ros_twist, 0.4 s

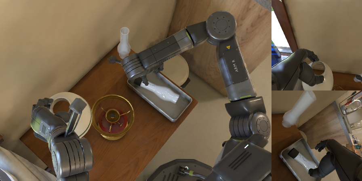R 430 -355 849, -29 8 -95, -5 -100 -6, 69, tips 15 5 124, 24 89 126, 7 89 126, -10 42 63, -22 40 56. L 592 -13 1169, 7 -60 -80, -99 -11 -1, 48, tips 15 -14 124, 23 -77 125, 6 -77 125, -10 -43 56, -22 -42 51. Camera 351 158 1933, 9 -36 -93, -92 -39 6

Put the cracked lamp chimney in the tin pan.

right_twist: {linear: {x: 0.081, y: -0.067, z: 0.137}, angular: {x: 0.02, y: -0.55, z: 0.11}}
right_gripper: {position: 0.069}
right_thumb: {thumb_x: 0.000, thumb_y: 0.000, thumb_z: 0.000}
right_index: {index_x: 0.000, index_y: 0.000, index_z: 0.000}
right_middle: {middle_x: 0.000, middle_y: 0.000, middle_z: 0.000}
right_ring: {ring_x: 0.000, ring_y: -0.002, ring_z: 0.003}
right_little: {little_x: -0.001, little_y: 0.000, little_z: 0.004}
left_twist: {linear: {x: -0.001, y: 0.000, z: 0.000}, angular: {x: 0.00, y: 0.00, z: 0.00}}
left_gripper: {position: 0.033}
left_thumb: {thumb_x: 0.000, thumb_y: 0.000, thumb_z: 0.000}
left_index: {index_x: 0.000, index_y: 0.000, index_z: 0.000}
left_middle: {middle_x: 0.000, middle_y: 0.000, middle_z: 0.000}
left_ring: {ring_x: 0.000, ring_y: 0.000, ring_z: 0.000}
left_little: {little_x: 0.000, little_y: 0.000, little_z: 0.000}
